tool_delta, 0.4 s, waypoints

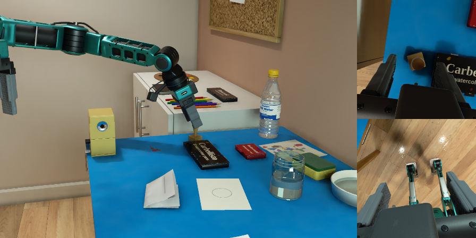R -331 188 626, 0 100 0, -50 0 -87, 94. L 51 347 1127, 40 91 11, 26 0 -97, 65. Camera 415, 0 29 96, 100 -2 0

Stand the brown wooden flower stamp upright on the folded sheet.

R500500500 L500503524500500500500
